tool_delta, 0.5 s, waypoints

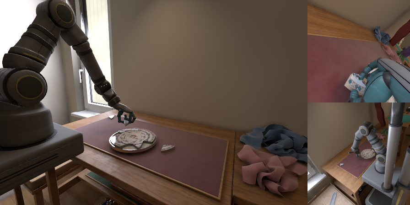R -135 267 690, 1 100 0, 99 -1 -11, 14, tips 14 21 90, 14 58 91, 5 38 53. Base. Camera 1096, 0 22 98, 100 -1 0

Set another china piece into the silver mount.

R409475504498497553486t500504499i501495499m500500500 B500500500
